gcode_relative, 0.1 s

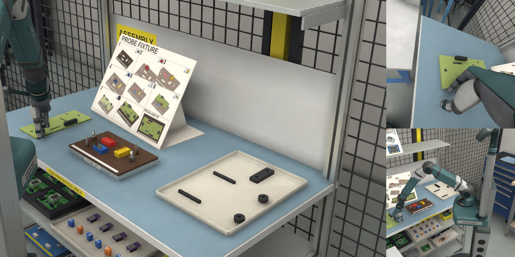R 609 34 871, -34 -1 -94, 94 3 -34, 12, tips 15 27 124, 16 64 125, 6 43 74. Base. Camera -906 -447 1608, 91 -1 -42, 0 -100 1

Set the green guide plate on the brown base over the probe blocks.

G91 G1 X7.0 Y9.9 Z-0.1 A0.0 B-0.1 C0.7 S13.6
M100 (index) -0.9 0.2 -0.1
